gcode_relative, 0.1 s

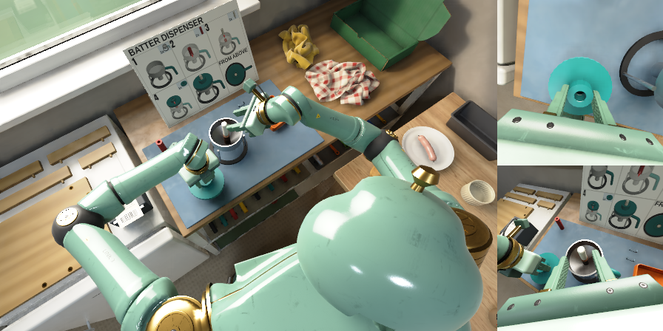R 531 31 211, 44 59 -68, 80 -60 0, 45. L 434 168 70, 0 0 -100, 39 -92 0, 42. Base. Camera 106 109 877, 38 -10 -92, -30 -95 -2

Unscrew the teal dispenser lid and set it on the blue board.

T1 G91 G1 X1.0 Y1.7 Z-2.7
T2 G91 G1 X-0.2 Y-0.2 Z-2.3 A0.0 B0.0 C0.0 S32.5
